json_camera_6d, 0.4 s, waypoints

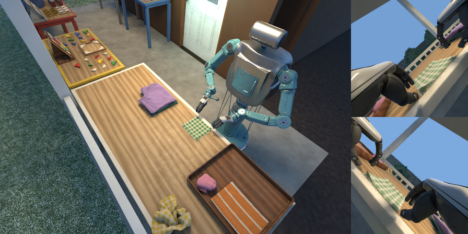R 196 -47 1512, -40 87 29, -45 8 -89, 22, tips 15 28 125, 21 66 125, 4 65 125. L 310 75 1419, -60 66 45, 71 18 68, 23, tips 15 -28 125, 21 -65 126, 4 -66 125. Base. Camera 1970, 4 -64 -77
{"right": {"position": [0.196, -0.047, 1.512], "rotation": [0.795, 0.487, -0.361, -0.453, 0.082, -0.888], "gripper": 0.022, "thumb": [0.015, 0.028, 0.125], "index": [0.021, 0.066, 0.125], "middle": [0.004, 0.065, 0.125]}, "left": {"position": [0.310, 0.075, 1.419], "rotation": [-0.371, -0.726, 0.579, 0.708, 0.183, 0.683], "gripper": 0.023, "thumb": [0.015, -0.028, 0.125], "index": [0.021, -0.065, 0.126], "middle": [0.004, -0.066, 0.125]}, "base": [0.000, 0.000, 0.000]}

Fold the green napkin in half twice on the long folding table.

{"right": {"position": [0.185, -0.041, 1.479], "rotation": [0.812, 0.469, -0.346, -0.495, 0.242, -0.834], "gripper": 0.022, "thumb": [0.015, 0.028, 0.125], "index": [0.021, 0.066, 0.125], "middle": [0.004, 0.065, 0.125]}, "left": {"position": [0.282, 0.061, 1.401], "rotation": [-0.339, -0.735, 0.587, 0.811, 0.088, 0.578], "gripper": 0.023, "thumb": [0.015, -0.027, 0.124], "index": [0.021, -0.065, 0.126], "middle": [0.004, -0.066, 0.125]}, "base": [0.000, 0.000, 0.000]}
